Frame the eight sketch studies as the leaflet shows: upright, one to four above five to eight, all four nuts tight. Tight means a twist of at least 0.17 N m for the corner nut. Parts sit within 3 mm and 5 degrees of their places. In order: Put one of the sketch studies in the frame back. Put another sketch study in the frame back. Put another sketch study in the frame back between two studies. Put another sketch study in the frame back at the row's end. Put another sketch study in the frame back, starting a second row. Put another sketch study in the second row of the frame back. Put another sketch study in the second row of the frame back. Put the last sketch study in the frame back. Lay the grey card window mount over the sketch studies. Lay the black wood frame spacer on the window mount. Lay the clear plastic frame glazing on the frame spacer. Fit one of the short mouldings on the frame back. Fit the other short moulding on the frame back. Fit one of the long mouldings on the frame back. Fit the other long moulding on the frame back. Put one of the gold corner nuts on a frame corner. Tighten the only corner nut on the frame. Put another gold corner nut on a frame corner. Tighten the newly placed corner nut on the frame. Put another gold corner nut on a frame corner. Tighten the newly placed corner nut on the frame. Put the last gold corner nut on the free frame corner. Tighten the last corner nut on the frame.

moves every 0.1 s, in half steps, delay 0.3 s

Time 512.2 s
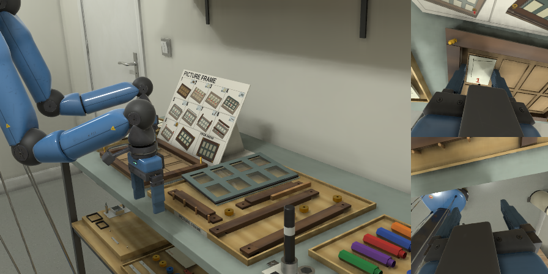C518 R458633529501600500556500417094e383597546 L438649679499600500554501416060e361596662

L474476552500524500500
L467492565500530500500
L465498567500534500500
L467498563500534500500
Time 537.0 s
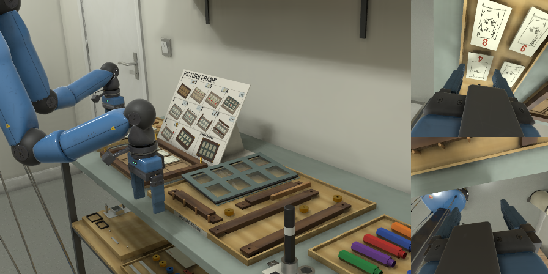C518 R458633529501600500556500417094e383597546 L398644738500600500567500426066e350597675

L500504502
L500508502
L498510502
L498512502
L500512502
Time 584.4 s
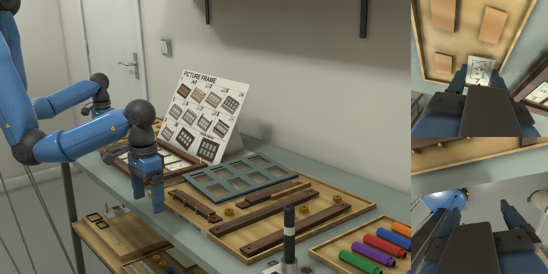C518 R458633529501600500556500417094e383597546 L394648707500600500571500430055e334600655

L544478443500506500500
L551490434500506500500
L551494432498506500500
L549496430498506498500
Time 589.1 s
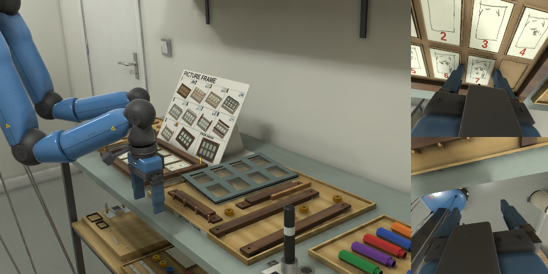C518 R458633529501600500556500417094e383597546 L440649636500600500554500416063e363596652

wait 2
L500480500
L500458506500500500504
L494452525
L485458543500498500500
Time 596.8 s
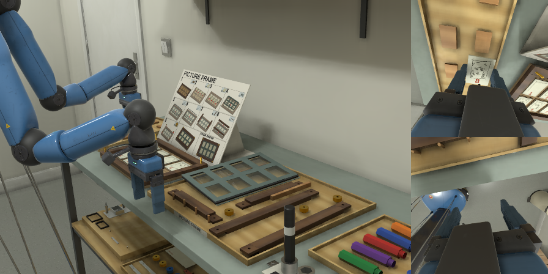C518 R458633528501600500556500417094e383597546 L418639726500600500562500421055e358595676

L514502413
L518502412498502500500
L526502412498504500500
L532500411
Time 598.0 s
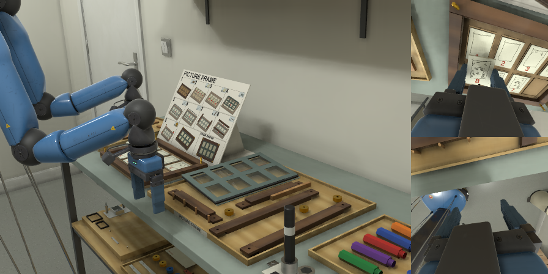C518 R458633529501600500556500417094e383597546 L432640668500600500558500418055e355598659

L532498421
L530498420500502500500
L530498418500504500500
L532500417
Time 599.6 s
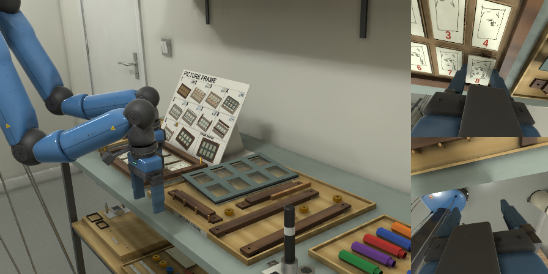C518 R458633529501600500556500417094e383597546 L450646621500600500554500416055e374591645

L500508498
L500508498500502500500
L500508498
L500510498
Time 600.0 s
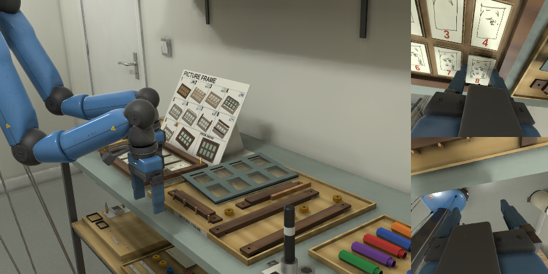C518 R458633529501600500556500417094e383597546 L450647620500600500554500416055e374591645

L500510500
L500508500
L500500500
hold
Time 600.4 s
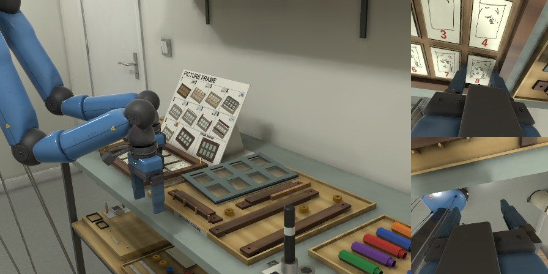C518 R458633529501600500556500417094e383597546 L450649620500600500553500415055e374591645

hold
hold
hold
hold
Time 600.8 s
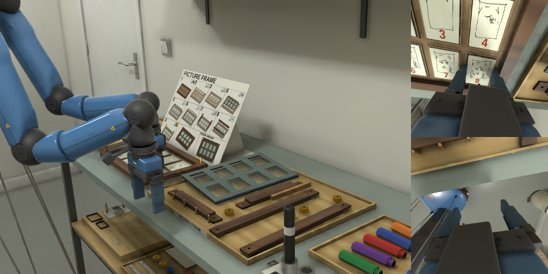C518 R458633529501600500556500417094e383597546 L450649620500600500553500415055e374591645

hold
L500498502
hold
L500500502
L498500502
hold
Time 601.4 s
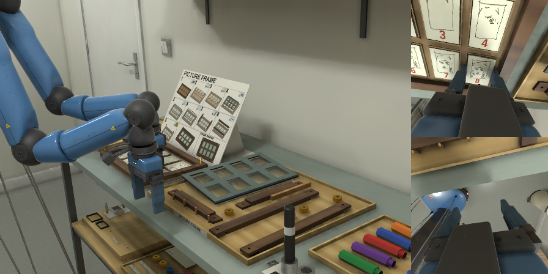C518 R458633529501600500556500417094e383597546 L450649620500600500553500415055e374591645

hold
hold
L500498500500500500514
L502498500500500500505
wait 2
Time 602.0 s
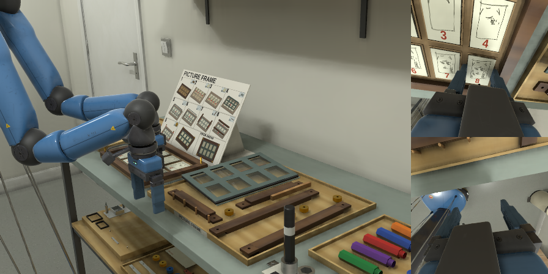C518 R458633529501600500556500417094e383597546 L450649620500600500553500415055e374591645

L500500500
hold
hold
hold
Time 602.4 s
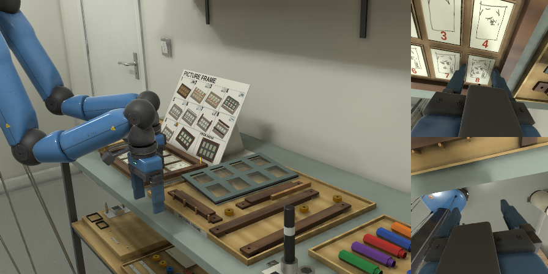C518 R458633529501600500556500417094e383597546 L450649620500600500553500415060e374591645

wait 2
L498480498
L496460498500500500534
L489448513
L478446534
L466464553500502500500
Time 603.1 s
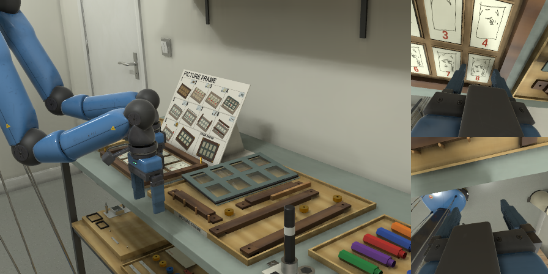C518 R458633529501600500556500417094e383597546 L450646620500600500553500415060e374591645

L459488565500504500500
L457498571500506502500
L461496571500506502500
L461500571500504500500
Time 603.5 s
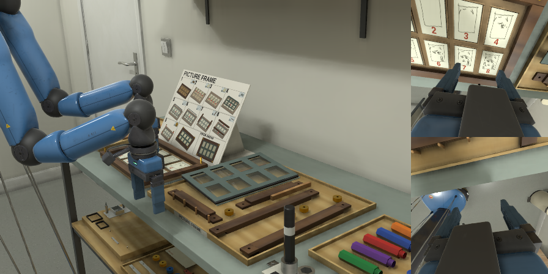C518 R458633528501600500556500417094e383597546 L445637629501600500552499415091e370593648

L461504571502504500500
L459502571502504500500
L455500572500504500500
L455498572500506502500
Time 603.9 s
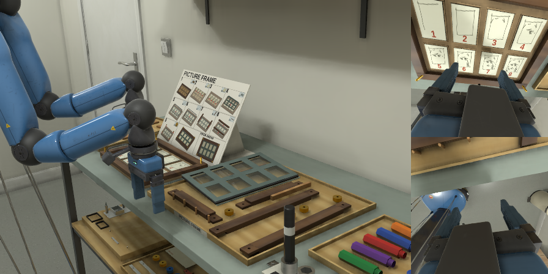C518 R458633529501600500556500417094e383597546 L436637645500600499549499413094e360597654

L457498571502506502500
L459498571502504500500
L457496571502504500500
L455496572502504500500
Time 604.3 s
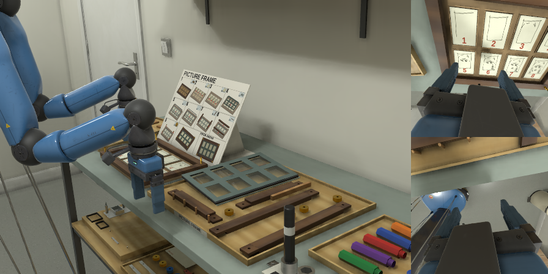C518 R458633529501600500556500417094e383597546 L426637661500600499545499411094e351599658

L455498572500504500500
L457496571500504502500
L459496571502506502500
L461496573502506500500
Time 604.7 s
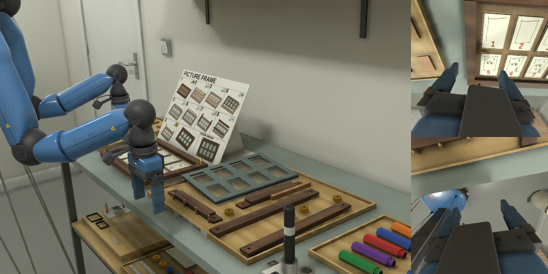C518 R458633529501600500556500417094e383597546 L417636677501600499542499409094e343600659

L459498573502504500500
L457498571502504500500
L457498571502504502500
L455496572502504502500
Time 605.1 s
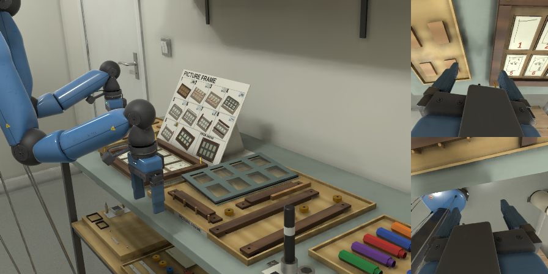C518 R458633529501600500556500417094e383597546 L408635693501600499538499408094e340600659

L453494570500504500500
L455492570500504500500
L459492569502504502500
L468496557502504502500
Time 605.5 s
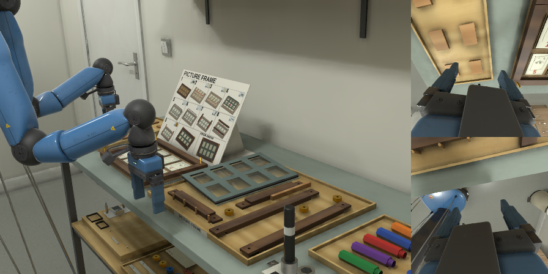C518 R458633529501600500556500417094e383597546 L398635709500600499535499406094e340600660

L479500538
L489500519
L496500506
hold
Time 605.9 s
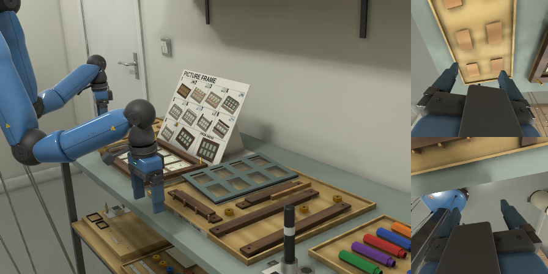C518 R458633529501600500556500417094e383597546 L390634722500600499532499405094e341600664

hold
B500499501
B502493506
B504482516
B507469527
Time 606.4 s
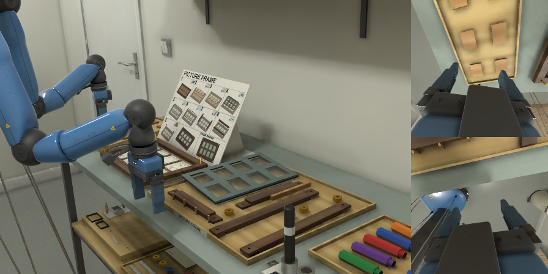C518 R458633529501600500556500417094e383597546 L389634724500600500533500405094e342600665

B510458537
B513450544
B515444549
B516442552
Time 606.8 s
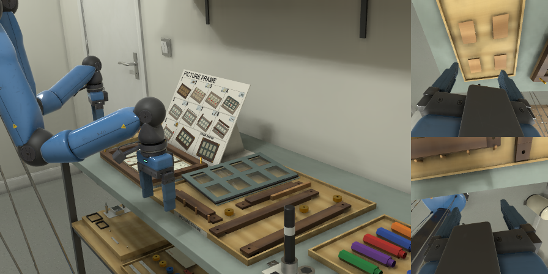C518 R466633529501600499561499421094e389597542 L385634719500600499538499408094e342600658

B516442553
B514446550
B513451545
B510459537
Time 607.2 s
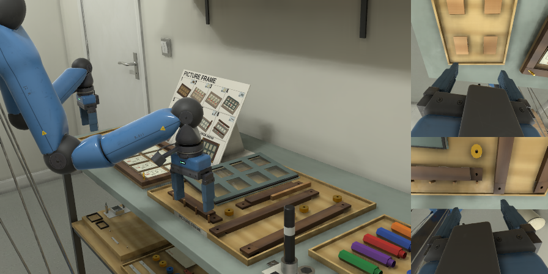C518 R489633527501600500573500431094e409597530 L379633703500600500552500415094e346600638

B507469528
B504482517
hold
hold
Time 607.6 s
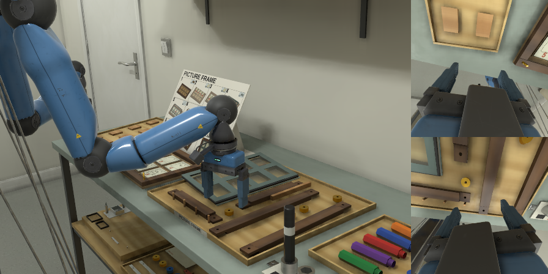C518 R508634530500600500581500441094e429597522 L376633690500600500563500422094e351600620

hold
hold
hold
hold
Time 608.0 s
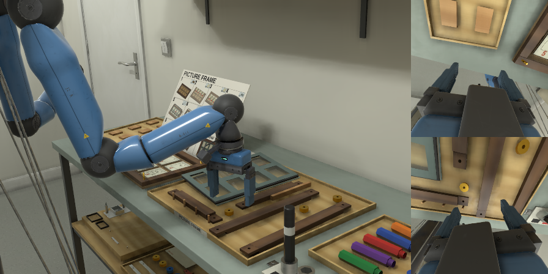C518 R510633531500600500582500443094e434597521 L375634689500600500564500423094e353600616

hold
hold
hold
R501500514500492500460
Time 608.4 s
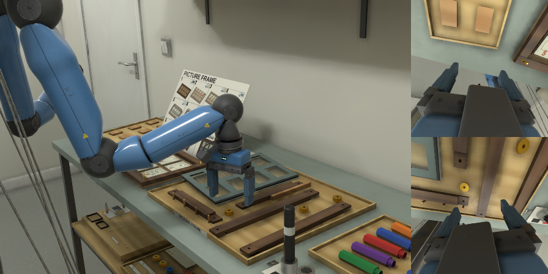C518 R510633531500600500582500443094e433597521 L375633688500600500564500423094e352600616

R506502528502484500460
R509502543502476500460
R512502555502470500460
R512504559504468500466
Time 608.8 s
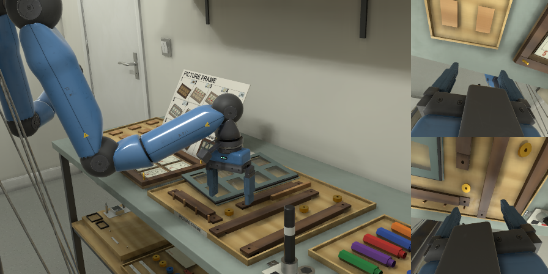C518 R510633533500600500584500446094e434597521 L375634689500600500564500423094e353600616

R512504559504468500500
R512504559504468500500
R515504561504468500500
R515502561504468500500
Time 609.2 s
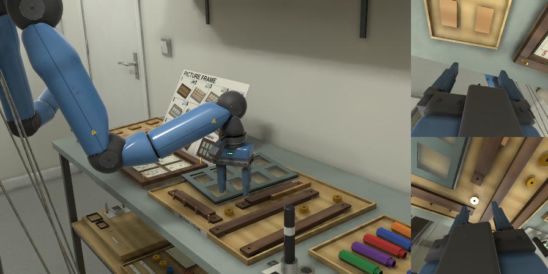C518 R513634545500600503594501467054e437596524 L375634689500600500564500423094e353600616

R513500561504468500500
R513500561504468500500
R512502559504468500500
R512504557504468500500
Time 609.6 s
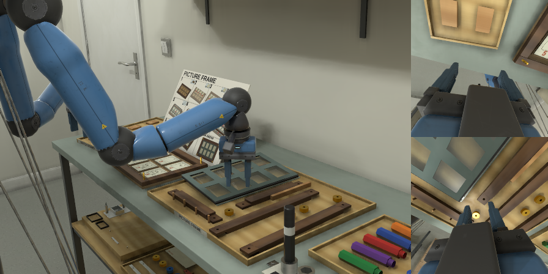C518 R516635559499600505600501491041e442593529 L375634689500600500564500423094e353600616

R512504557504468500500
R510504557504468500500
R510504559504468498500
R512502559504468498500
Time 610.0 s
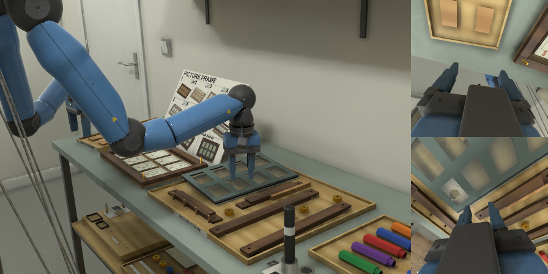C518 R519636572497600507599501517041e448590534 L375634689500600500564500423094e353600616

R512502559504470500500
R510510555502472500500
R510520547502474500500
R504530528502484500500
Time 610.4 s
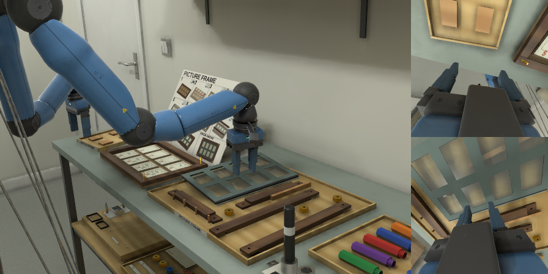C518 R522637585496600509591500541041e453585541 L375634689500600500564500423094e353600616

R501532510
R498520500
hold
R500500498
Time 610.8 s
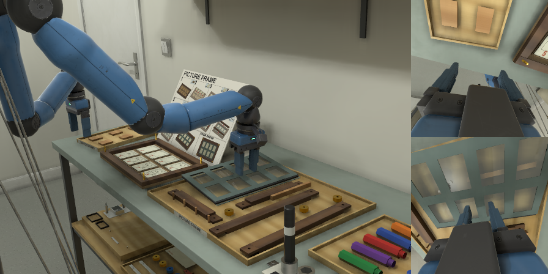C518 R523642594494599509584500554041e458580547 L375634689500600500564500423094e353600616

R500500500
R500500500500500500494
R500502500
R500504500
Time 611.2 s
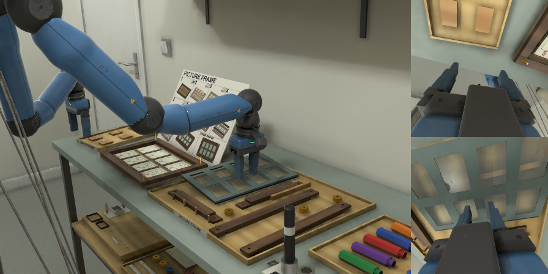C518 R523644594494599509584500554041e458580547 L375634689500600500564500423094e353600616

R498508502500500500504
R498510502
R500510502
R502510502
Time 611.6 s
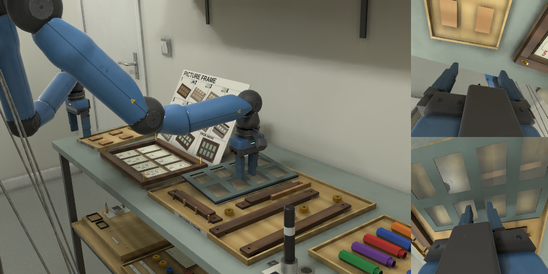C518 R523645594494599509584500554035e458580547 L375634689500600500564500423094e353600616

R500508502
R500506502
hold
R500500500
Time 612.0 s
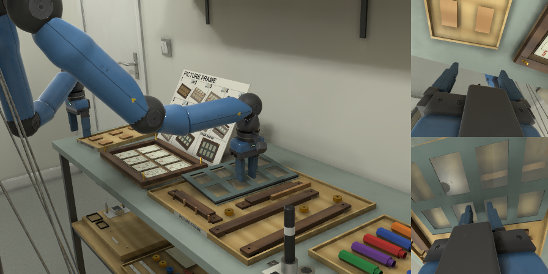C518 R523647594494599509584500554035e459580548 L375634689500600500564500423094e353600616

hold
hold
R500500500500500500482
hold
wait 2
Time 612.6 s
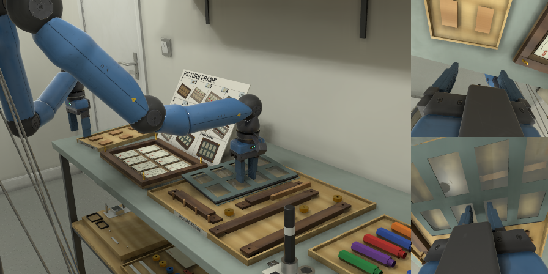C518 R523648595494599509584500554035e459579548 L375634689500600500564500423094e353600616

hold
hold
hold
R500498500500500500490
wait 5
R498494498
R498488498
R500484500
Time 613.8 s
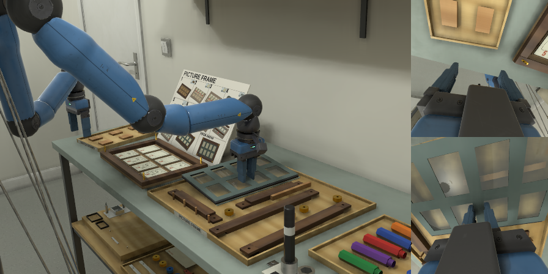C518 R523648595494599509584500554023e459579548 L375634689500600500564500423094e353600616

R500480500
R500478500
R498478500
R498482500
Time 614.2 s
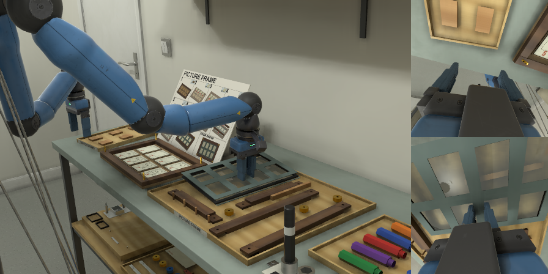C518 R523646594494599509584500554023e459580548 L375634689500600500564500423094e353600616

R500488500
R500494500
hold
hold
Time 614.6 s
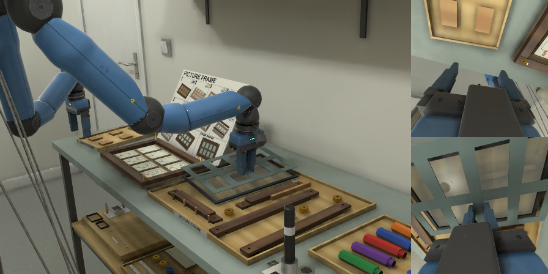C518 R523641595495599509584500554023e458580547 L375634689500600500564500423094e353600616

R491494489498506498500
R482486477492512495500
R470482470487518493500
R462482469487524493500
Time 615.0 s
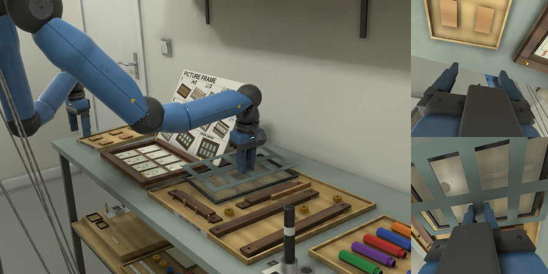C518 R523641595494599509584500554023e458580547 L375634689500600500564500423094e353600616

R458488477492528497500
R459494489496528500500
R458498495498530500500
R456500495500530500500
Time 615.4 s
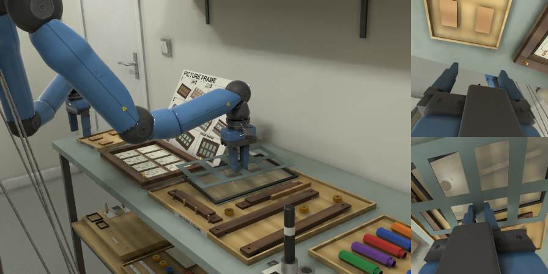C518 R517637589500600502591499542023e450586544 L375634689500600500564500423094e353600616

R456500495500530502500
R455498493500530502500
R457496493500530500500
R459496493500530500500
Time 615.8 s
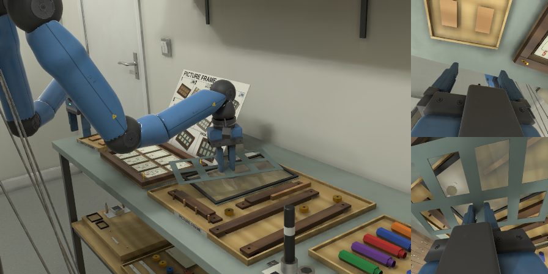C518 R507637587501600500598499520023e443591541 L375634689500600500564500423094e353600616

R458496495500530500500
R454498497500532502500
R450500508500532502500
R448498524500530500500
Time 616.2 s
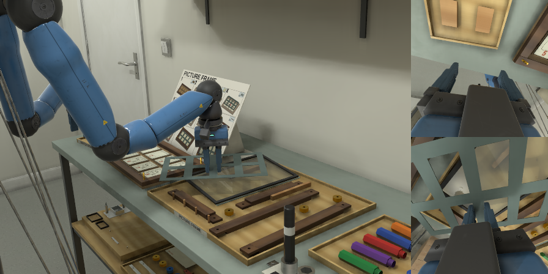C518 R498636586501600500600499496023e436594538 L375634689500600500564500423094e353600616

R442496534500530500500
R441496542500530502500
R441500544500530502500
R441502544500530500500
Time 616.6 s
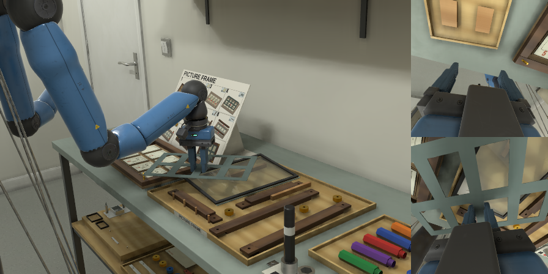C518 R487636588501600500596499472023e429596536 L375634689500600500564500423094e353600616

R441504542502530500500
R443504542502530502500
R443500542500530502500
R445496546500530500500
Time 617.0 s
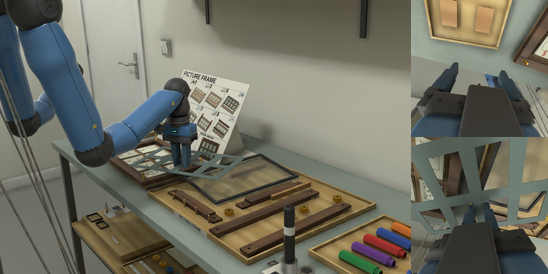C518 R474635598501600499587499450023e425596537 L375634689500600500564500423094e353600616

R448498554502524500500
R452502562502516502500
R457502565500514502500
R459502565500512500500
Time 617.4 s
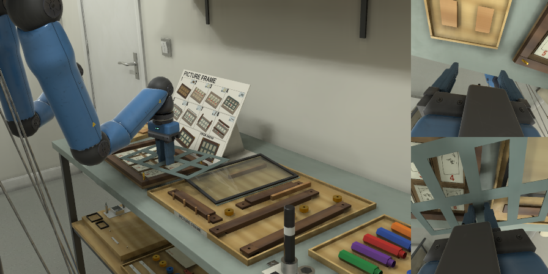C518 R461636608501600499573499431023e423596541 L375634689500600500564500423094e353600616

R459502565502510500500
R459502565502512500500
R459502567502512500500
R459506567502510500500
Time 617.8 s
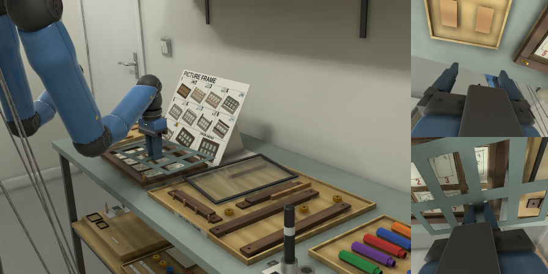C518 R451636622500600499564499423023e422593549 L375634689500600500564500423094e353600616

R463518563500510500500
R468528555500510500500
R478534532
R491532509
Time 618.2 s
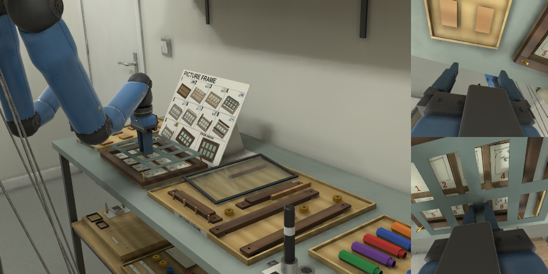C518 R442638637500600500557499418023e421589560 L375634689500600500564500423094e353600616

R500520500
hold
hold
hold
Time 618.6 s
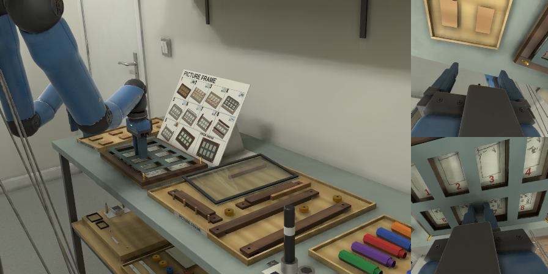C518 R437645645500600499554499416023e420585567 L375634689500600500564500423094e353600616

R502500500
R504500502
R504502504
R504506504
